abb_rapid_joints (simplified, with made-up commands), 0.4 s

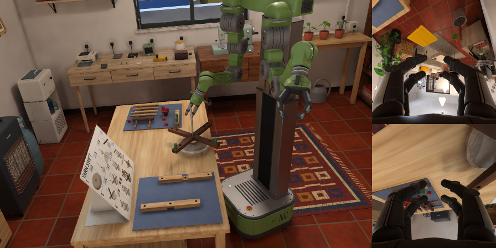R joints -28 -22 24 107 115 122 112, 416 -124 126, 33 -28 -90, 66 75 1, 28, tips 18 -22 146, 18 22 147, -18 22 146, -18 -22 147. L joints 68 -5 76 73 155 126 30, 356 672 463, 54 47 -70, -65 76 0, 37, tips 19 27 146, 18 -26 146, -18 -26 146, -18 26 147. Torso joints 836. Base. Camera 1082 1455 1032, -32 -81 -50, -91 41 -7
T_ROB_R: MoveAbsJ [-27.6,-22.0,24.5,107.5,114.6,121.7,111.9], v10, fine, tool0;
T_ROB_R: g_MoveTo 28.2;
T_ROB_R: Set_thumb [18.4,-22.0,146.4];
T_ROB_R: Set_index [18.4,22.2,146.8];
T_ROB_R: Set_middle [-18.4,22.4,146.4];
T_ROB_R: Set_ring [-18.4,-22.2,146.6];
T_ROB_L: MoveAbsJ [68.4,-4.7,76.4,72.7,155.5,125.5,29.6], v10, fine, tool0;
T_ROB_L: g_MoveTo 36.7;
T_ROB_L: Set_thumb [18.6,26.5,146.5];
T_ROB_L: Set_index [18.4,-26.1,146.2];
T_ROB_L: Set_middle [-18.4,-26.1,146.4];
T_ROB_L: Set_ring [-18.4,26.4,146.8];
Set_torso [836.3];
Set_base [0.0,0.0,0.0];

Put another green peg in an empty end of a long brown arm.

T_ROB_R: MoveAbsJ [-6.5,-17.9,25.6,103.7,113.6,124.1,108.0], v300, fine, tool0;
T_ROB_R: g_MoveTo 28.9;
T_ROB_R: Set_thumb [18.4,-22.1,146.4];
T_ROB_R: Set_middle [-18.4,22.1,145.7];
T_ROB_R: Set_ring [-18.4,-22.4,146.7];
T_ROB_L: MoveAbsJ [68.4,-4.7,76.4,72.7,155.4,125.5,29.7], v10, fine, tool0;
T_ROB_L: g_MoveTo 36.8;
T_ROB_L: Set_thumb [18.6,25.9,146.4];
T_ROB_L: Set_index [18.4,-26.2,146.2];
T_ROB_L: Set_middle [-18.4,-25.4,146.3];
T_ROB_L: Set_ring [-18.4,26.4,146.7];
Set_base [-0.1,-0.1,0.0];
